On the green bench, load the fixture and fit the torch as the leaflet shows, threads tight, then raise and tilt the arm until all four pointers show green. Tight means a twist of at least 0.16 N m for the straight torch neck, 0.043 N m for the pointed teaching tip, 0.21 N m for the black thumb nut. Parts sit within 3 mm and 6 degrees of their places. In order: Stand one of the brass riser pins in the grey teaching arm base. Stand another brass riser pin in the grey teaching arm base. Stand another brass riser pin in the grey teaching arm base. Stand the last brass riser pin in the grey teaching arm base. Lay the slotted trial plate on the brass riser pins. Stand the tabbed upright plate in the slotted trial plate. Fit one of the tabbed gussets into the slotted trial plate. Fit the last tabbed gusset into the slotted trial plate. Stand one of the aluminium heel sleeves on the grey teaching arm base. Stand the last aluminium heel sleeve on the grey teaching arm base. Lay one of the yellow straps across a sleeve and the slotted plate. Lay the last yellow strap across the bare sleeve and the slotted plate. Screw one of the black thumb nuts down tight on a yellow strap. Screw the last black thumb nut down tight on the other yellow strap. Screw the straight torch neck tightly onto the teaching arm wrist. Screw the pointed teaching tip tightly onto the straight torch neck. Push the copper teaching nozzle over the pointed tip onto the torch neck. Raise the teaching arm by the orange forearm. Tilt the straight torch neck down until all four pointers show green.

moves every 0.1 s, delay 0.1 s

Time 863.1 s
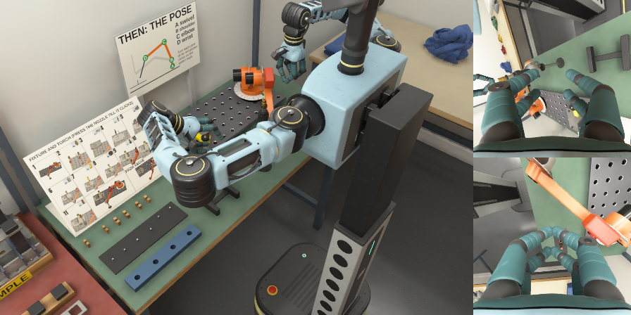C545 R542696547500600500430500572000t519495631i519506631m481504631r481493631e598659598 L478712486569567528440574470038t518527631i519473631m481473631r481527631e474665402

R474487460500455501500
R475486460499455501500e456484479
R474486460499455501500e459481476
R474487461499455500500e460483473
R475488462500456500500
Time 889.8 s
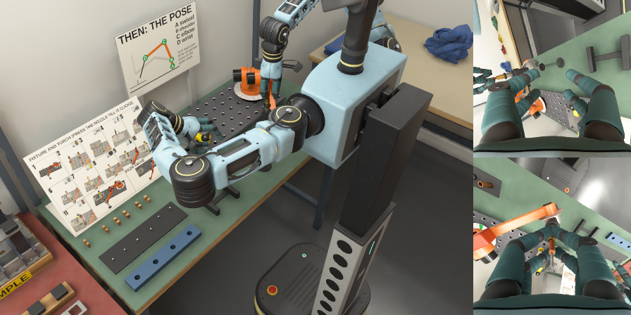C545 R525695522500600500475500403000t519494630i519505630m481509630r481497628e579619572 L478712486569567528440574470038t518527631i519473631m481473631r481527631e474665402

R500492500
R499484500
R498475500
R500472500
R501471500
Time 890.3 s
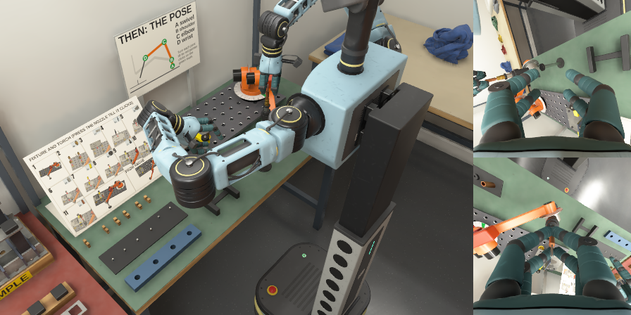C545 R524690522500600500475500403000t519494630i519505630m481509630r481497628e580618572 L478712486569567528440574470038t518527631i519473631m481473631r481527631e474665402

R501474500
R502482500
R502490500
hold
hold
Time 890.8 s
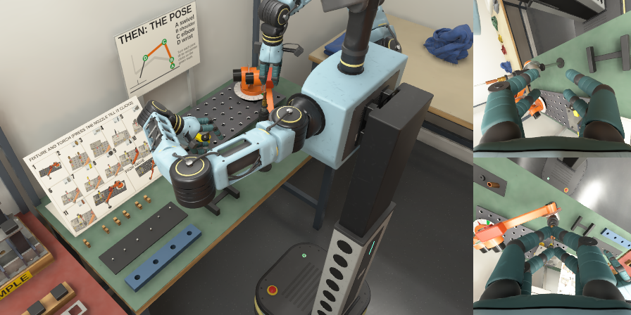C545 R524682522500600500475500403000t519494630i519505630m481509630r481497628e582616571 L478712486569567528440574470038t518527631i519473631m481473631r481527631e474665402

hold
R500500500500482500500t500507497
R500500500500464500500t500502499i500494497m500496498r500501499
R498500499500445500500t500494500i500505499m500504500r500491501
R498500500500436500500t500488501i500513501m500509501r500485503
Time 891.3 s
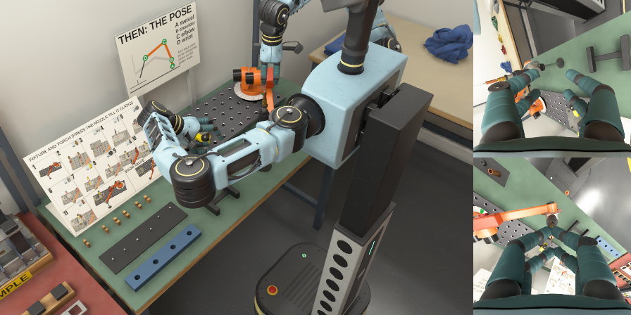C545 R523681522500600500500500400000t519493630i519505630m481509630r481497628e581618572 L478712486569567528440574470038t518527631i519473631m481473631r481527631e474665402

R497500500500430500500t500489501i500514501m500509502r500485503
R497500500500429500500m500507501
R497500499500428500500i500505500
R498500499500428500500m500502500r500498500e488519506
R498500499500428500500
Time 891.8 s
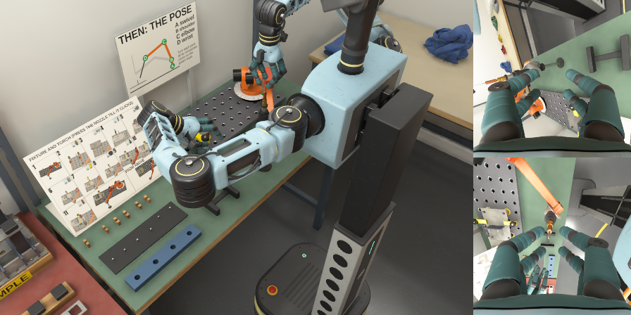C545 R521681522500600500585500448021t519481631i519519631m481518631r481481631e575627577 L478712486569567528440574470038t518527631i519473631m481473631r481527631e474665402

R498500499500428500500
R498500499500428500500
R497500500500428500500
R497500500499428500500
R497500499499429500500
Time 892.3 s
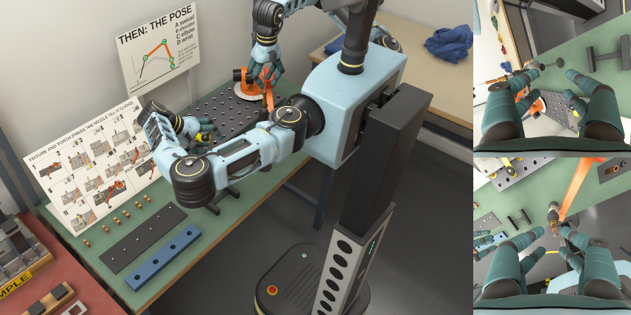C545 R519681522500600500587499549021t519481631i519519631m481519631r481481631e570635578 L478712486569567528440574470038t518527631i519473631m481473631r481527631e474665402

R498500499500428500500
R498499499500428501500e491514499
R498499499500429500500e493510499
R498499499500432500500e497501498
R498500500500441500500
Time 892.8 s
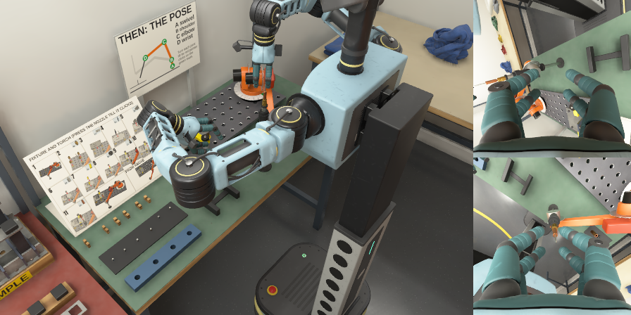C545 R518681521500600500500500600021t519481631i519519631m481519631r481481631e566642579 L478712486569567528440574470038t518527631i519473631m481473631r481527631e474665402

R499500500500453500500
R500500500499470500500
hold
hold
hold
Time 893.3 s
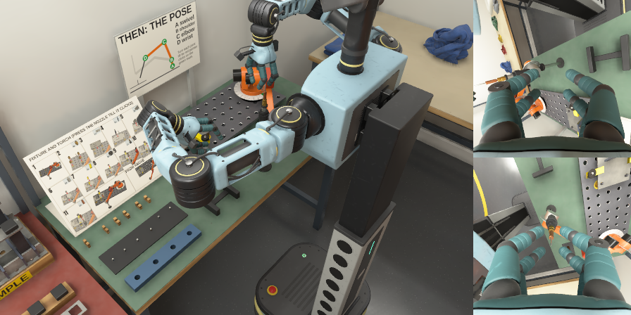C545 R517681521501600500449500586021t519481631i519519631m481519631r481481631e565643578 L478712486569567528440574470038t518527631i519473631m481473631r481527631e474665402

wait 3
R501499499
R501500497500498501500
R502503496500488501500
R504507495500476500500
R506512495500463500500e496510500
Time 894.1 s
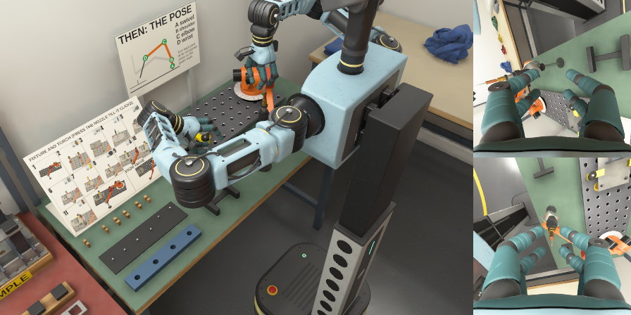C545 R516682520500600500446500584021t519481631i519519631m481519631r481481631e564644578 L478712486569567528440574470038t518527631i519473631m481473631r481527631e474665402

R507516495500453500500e500503501
R509518496500447500500e502503503
R510518497500445500500
R511518498500445500500
R511518499500446500500
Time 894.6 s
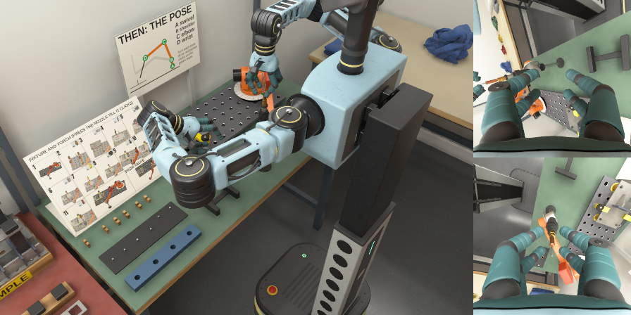C545 R519688518500600500406500533021t519481631i519519631m481519631r481481631e564646579 L478712486569567528440574470038t518527631i519473631m481473631r481527631e474665402

R509516501500452500500
R508513501500460500500
R506508501500474500500
hold
hold
